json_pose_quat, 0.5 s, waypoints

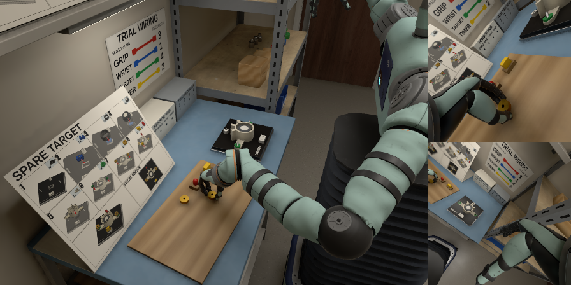R 266 -182 434, -34 7 -94, 92 -19 -34, 81, tips 13 -10 103, 18 89 104, 3 90 105. L 490 277 22, 0 0 -100, -92 39 0, 22, tips 13 -21 105, 20 -55 106, 5 -56 106. Base. Camera 274 894 712, 26 -75 -61, -95 -32 0
{"right": {"position": [0.266, -0.182, 0.434], "rotation": [0.136, -0.764, -0.621, 0.110], "gripper": 0.081, "thumb": [0.013, -0.010, 0.103], "index": [0.018, 0.089, 0.104], "middle": [0.003, 0.090, 0.105]}, "left": {"position": [0.490, 0.277, 0.022], "rotation": [0.001, 0.554, -0.832, 0.000], "gripper": 0.022, "thumb": [0.013, -0.021, 0.105], "index": [0.020, -0.055, 0.106], "middle": [0.005, -0.056, 0.106]}, "base": [0.000, 0.000, 0.000]}

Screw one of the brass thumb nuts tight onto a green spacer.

{"right": {"middle": [0.003, 0.089, 0.105]}, "left": {"position": [0.489, 0.251, 0.062], "rotation": [0.002, 0.565, -0.825, 0.000], "gripper": 0.005, "thumb": [0.013, -0.036, 0.101], "index": [0.019, -0.049, 0.104], "middle": [0.005, -0.047, 0.103]}}
